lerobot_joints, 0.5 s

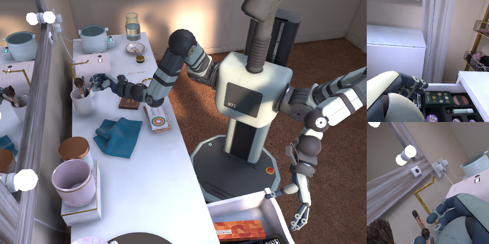R joints 144 -4 -16 128 70 14 157, 411 -521 133, 72 -69 -7, -69 -73 3, 13, tips 14 21 90, 14 58 91, 5 37 62, -8 34 55. L joints 170 35 16 129 38 20 60, 532 269 97, 67 -46 -58, -51 -85 8, 81, tips 13 10 103, 18 -89 104, 3 -89 105, -11 -90 102. Torso joints 430. Camera 1005 222 813, -62 -34 -70, -50 86 2
{"right_j1.pos": 144.2, "right_j2.pos": -4.4, "right_j3.pos": -15.6, "right_j4.pos": 127.7, "right_j5.pos": 69.9, "right_j6.pos": 14.3, "right_j7.pos": 157.4, "right_grip.pos": 16, "right_thumb_x.pos": 14.2, "right_thumb_y.pos": 21.2, "right_thumb_z.pos": 90.5, "right_index_x.pos": 14.2, "right_index_y.pos": 57.7, "right_index_z.pos": 91.3, "right_middle_x.pos": 5.5, "right_middle_y.pos": 36.6, "right_middle_z.pos": 62.4, "right_ring_x.pos": -8.2, "right_ring_y.pos": 33.8, "right_ring_z.pos": 55.3, "left_j1.pos": 170.0, "left_j2.pos": 35.5, "left_j3.pos": 16.4, "left_j4.pos": 128.9, "left_j5.pos": 37.7, "left_j6.pos": 19.7, "left_j7.pos": 59.6, "left_grip.pos": 100, "left_thumb_x.pos": 12.6, "left_thumb_y.pos": 10.3, "left_thumb_z.pos": 103.3, "left_index_x.pos": 17.7, "left_index_y.pos": -89.0, "left_index_z.pos": 104.3, "left_middle_x.pos": 3.3, "left_middle_y.pos": -89.5, "left_middle_z.pos": 105.3, "left_ring_x.pos": -10.5, "left_ring_y.pos": -90.1, "left_ring_z.pos": 102.1, "t1.pos": 430.1}

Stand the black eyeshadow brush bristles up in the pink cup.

{"right_j1.pos": 158.4, "right_j2.pos": -11.5, "right_j3.pos": -9.6, "right_j4.pos": 141.1, "right_j5.pos": 70.1, "right_j6.pos": 8.4, "right_j7.pos": 157.6, "right_grip.pos": 17, "right_thumb_x.pos": 14.2, "right_thumb_y.pos": 21.2, "right_thumb_z.pos": 90.5, "right_index_x.pos": 14.0, "right_index_y.pos": 57.7, "right_index_z.pos": 91.2, "right_middle_x.pos": 5.5, "right_middle_y.pos": 36.6, "right_middle_z.pos": 62.8, "right_ring_x.pos": -8.2, "right_ring_y.pos": 34.0, "right_ring_z.pos": 55.3, "left_j1.pos": 170.0, "left_j2.pos": 35.5, "left_j3.pos": 16.4, "left_j4.pos": 128.9, "left_j5.pos": 37.7, "left_j6.pos": 19.7, "left_j7.pos": 59.6, "left_grip.pos": 100, "left_thumb_x.pos": 12.6, "left_thumb_y.pos": 10.3, "left_thumb_z.pos": 103.3, "left_index_x.pos": 17.8, "left_index_y.pos": -89.0, "left_index_z.pos": 104.3, "left_middle_x.pos": 3.3, "left_middle_y.pos": -89.5, "left_middle_z.pos": 105.3, "left_ring_x.pos": -10.6, "left_ring_y.pos": -90.1, "left_ring_z.pos": 102.1, "t1.pos": 430.1}
